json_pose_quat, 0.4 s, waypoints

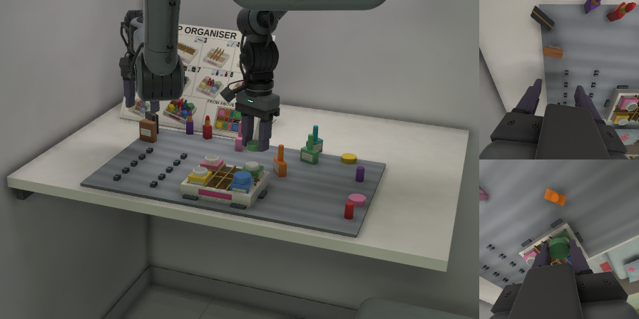R 249 28 113, -3 1 -100, -77 -64 1, 40. L 477 284 133, 0 0 -100, -61 -79 0, 66. Base. Camera -1319 312 767, 90 -14 -40, -14 -99 3
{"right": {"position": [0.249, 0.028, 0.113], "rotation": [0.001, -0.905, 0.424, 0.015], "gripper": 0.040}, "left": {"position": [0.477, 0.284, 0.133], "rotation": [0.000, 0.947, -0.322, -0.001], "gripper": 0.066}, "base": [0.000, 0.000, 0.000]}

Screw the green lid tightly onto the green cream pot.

{"right": {"position": [0.232, 0.037, 0.101], "rotation": [0.000, -0.952, 0.306, 0.002], "gripper": 0.032}}
